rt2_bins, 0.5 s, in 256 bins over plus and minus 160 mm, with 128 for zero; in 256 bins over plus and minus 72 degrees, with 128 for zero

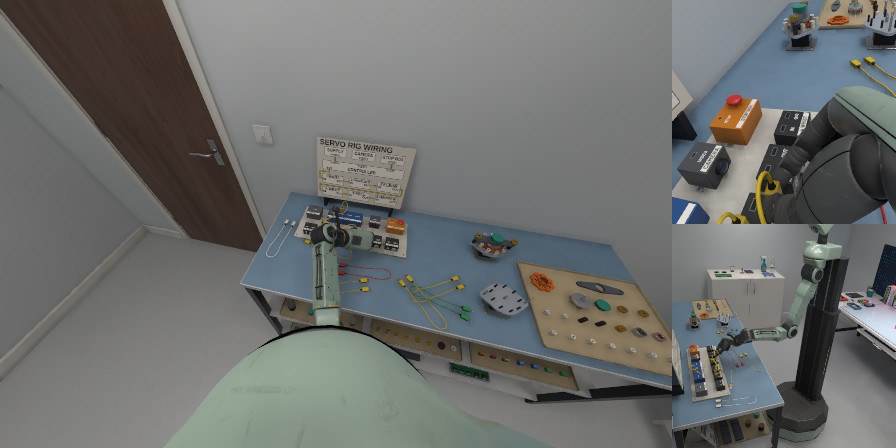R 670 -197 93, 63 -21 -75, -38 -92 -6, 2, tips 19 40 148, 22 70 150, 8 54 76, -14 52 68. Base. Head -8 50. Camera 106 -10 854, 64 -9 -76, -13 -99 0

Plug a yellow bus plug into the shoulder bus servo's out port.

0 147 116 122 147 122 128 255 128 128 128 128 128 128 128 128 128 128 128 128 128 128 128 128 128
